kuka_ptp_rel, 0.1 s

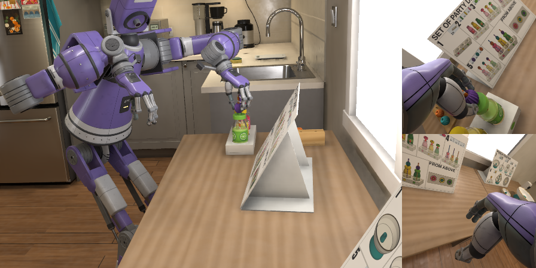R joints 71 79 -22 142 -114 96 -115, 405 -289 227, -1 0 -100, 97 -24 -1, 67, tips 15 6 125, 24 88 126, 7 88 125, -10 40 66. L joints 127 56 -98 134 53 -78 77, 469 141 170, 4 3 -100, -99 10 -4, 26, tips 15 -27 124, 24 -68 125, 6 -68 125, -11 -43 56. Torso joints 395. Base. Camera 1312 -1229 548, -57 77 -28, 81 58 -6

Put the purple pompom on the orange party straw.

R: GRIP(66.9)
L: GRIP(24.4)
L: SET_thumb({thumb_x -1.0, thumb_y 5.0, thumb_z 1.0})
L: SET_index({index_x 0.0, index_y -3.9, index_z 1.0})
L: SET_middle({middle_x 0.0, middle_y -4.0, middle_z 1.0})
